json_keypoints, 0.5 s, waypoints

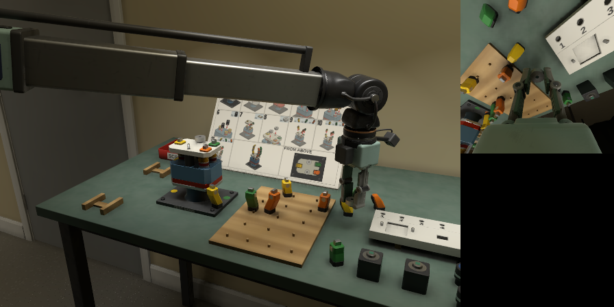R 609 -718 69, 0 1 -100, -57 -82 -1, 24. Base. Camera -176 -850 456, 82 45 -35, 47 -88 -2
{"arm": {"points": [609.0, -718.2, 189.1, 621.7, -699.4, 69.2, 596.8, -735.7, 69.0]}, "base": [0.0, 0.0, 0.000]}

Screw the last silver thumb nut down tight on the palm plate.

{"arm": {"points": [590.9, -607.8, 256.7, 590.6, -596.7, 136.8, 591.2, -618.1, 136.7]}, "base": [0.0, 0.1, 0.000]}
